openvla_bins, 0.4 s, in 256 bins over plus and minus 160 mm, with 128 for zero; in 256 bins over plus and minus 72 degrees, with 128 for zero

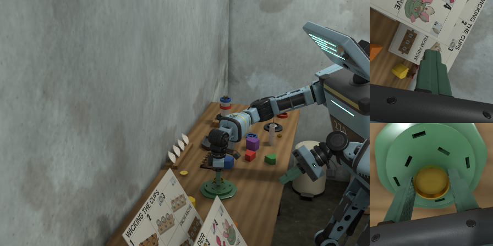R 151 256 1990, 2 92 39, -9 39 -92, 44. L 321 186 1436, -80 58 15, -58 -71 -40, 0. Base. Camera 1096, -2 -92 -40

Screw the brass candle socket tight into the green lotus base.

128 128 128 131 203 159 79 128 128 128 128 128 128 0 128 128 128
